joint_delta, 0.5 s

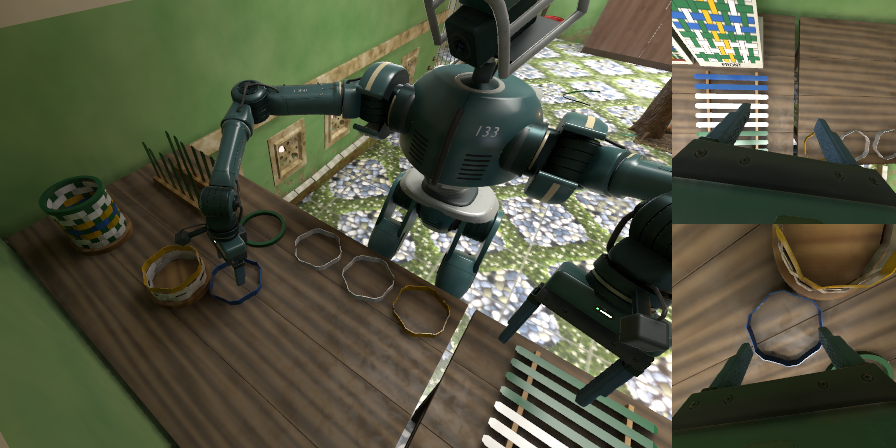R joints 91 55 -104 88 -94 73 51, 521 -337 73, 10 -3 -99, -30 -96 0, 92. L joints 128 59 -107 106 -79 81 31, 487 269 319, 38 -10 -92, -25 -97 0, 90. Torso joints 350. Base. Camera 761 125 732, -57 -37 -74, -56 83 2

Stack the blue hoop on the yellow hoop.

R490496499494501494500501 B500500500
